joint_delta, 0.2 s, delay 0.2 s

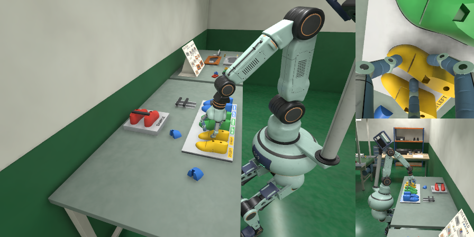R joints 12 -7 134 -3 34 -147, 314 -83 51, 11 -9 -99, -73 67 -14, 48, tips 0 -32 146, 28 15 146, -28 14 146. Torso joints 120. Base. Camera 695 571 598, -25 -81 -54, -95 30 -1

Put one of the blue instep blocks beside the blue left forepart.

R500497498500505499505t500499500i502502501m498503500 B500500500
